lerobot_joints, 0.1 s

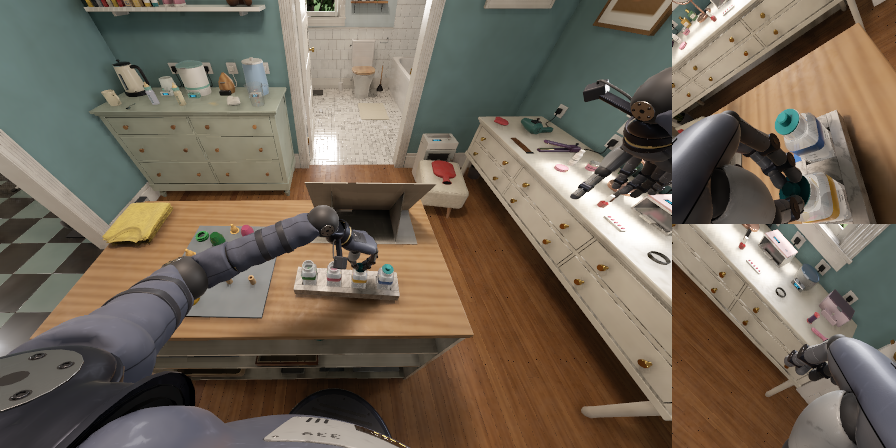R joints 103 56 -92 83 59 -100 85, 604 -453 405, 0 0 -100, 43 -90 0, 96, tips 15 -12 123, 21 106 124, 4 106 125, -13 107 122, -28 104 102. L joints 44 28 -59 101 58 -64 -9, 489 15 137, -1 1 -100, -40 92 1, 10, tips 14 -32 125, 24 -56 125, 6 -59 125, -10 -42 58, -22 -42 52. Torso joints 845. Base. Camera 128 16 705, 66 14 -74, 20 -98 0
{"right_j1.pos": 103.4, "right_j2.pos": 55.7, "right_j3.pos": -91.6, "right_j4.pos": 82.7, "right_j5.pos": 58.6, "right_j6.pos": -99.9, "right_j7.pos": 85.3, "right_grip.pos": 100, "right_thumb_x.pos": 15.0, "right_thumb_y.pos": -12.0, "right_thumb_z.pos": 123.1, "right_index_x.pos": 21.1, "right_index_y.pos": 105.7, "right_index_z.pos": 124.2, "right_middle_x.pos": 4.0, "right_middle_y.pos": 106.2, "right_middle_z.pos": 125.3, "right_ring_x.pos": -12.5, "right_ring_y.pos": 106.7, "right_ring_z.pos": 121.6, "right_little_x.pos": -28.2, "right_little_y.pos": 104.4, "right_little_z.pos": 102.2, "left_j1.pos": 44.0, "left_j2.pos": 28.5, "left_j3.pos": -59.1, "left_j4.pos": 101.0, "left_j5.pos": 57.8, "left_j6.pos": -64.5, "left_j7.pos": -9.5, "left_grip.pos": 11, "left_thumb_x.pos": 14.1, "left_thumb_y.pos": -32.3, "left_thumb_z.pos": 124.6, "left_index_x.pos": 23.6, "left_index_y.pos": -55.9, "left_index_z.pos": 124.9, "left_middle_x.pos": 6.3, "left_middle_y.pos": -59.0, "left_middle_z.pos": 125.3, "left_ring_x.pos": -10.5, "left_ring_y.pos": -42.1, "left_ring_z.pos": 57.6, "left_little_x.pos": -22.0, "left_little_y.pos": -41.5, "left_little_z.pos": 52.1, "t1.pos": 845.1, "forward.pos": 0.0, "left.pos": 0.0, "turn_left.pos": 0.0}

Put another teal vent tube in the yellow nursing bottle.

{"right_j1.pos": 103.4, "right_j2.pos": 55.7, "right_j3.pos": -91.6, "right_j4.pos": 82.7, "right_j5.pos": 58.6, "right_j6.pos": -99.9, "right_j7.pos": 85.3, "right_grip.pos": 100, "right_thumb_x.pos": 14.9, "right_thumb_y.pos": -11.9, "right_thumb_z.pos": 123.1, "right_index_x.pos": 21.1, "right_index_y.pos": 105.6, "right_index_z.pos": 124.3, "right_middle_x.pos": 3.9, "right_middle_y.pos": 106.2, "right_middle_z.pos": 125.3, "right_ring_x.pos": -12.6, "right_ring_y.pos": 106.7, "right_ring_z.pos": 121.6, "right_little_x.pos": -28.2, "right_little_y.pos": 104.3, "right_little_z.pos": 102.2, "left_j1.pos": 45.4, "left_j2.pos": 28.6, "left_j3.pos": -58.4, "left_j4.pos": 102.4, "left_j5.pos": 58.6, "left_j6.pos": -66.3, "left_j7.pos": -8.3, "left_grip.pos": 18, "left_thumb_x.pos": 14.1, "left_thumb_y.pos": -28.3, "left_thumb_z.pos": 124.6, "left_index_x.pos": 23.6, "left_index_y.pos": -61.4, "left_index_z.pos": 124.9, "left_middle_x.pos": 6.3, "left_middle_y.pos": -64.1, "left_middle_z.pos": 125.2, "left_ring_x.pos": -10.2, "left_ring_y.pos": -42.3, "left_ring_z.pos": 57.8, "left_little_x.pos": -21.7, "left_little_y.pos": -41.6, "left_little_z.pos": 52.0, "t1.pos": 845.1, "forward.pos": 0.0, "left.pos": 0.1, "turn_left.pos": 0.0}
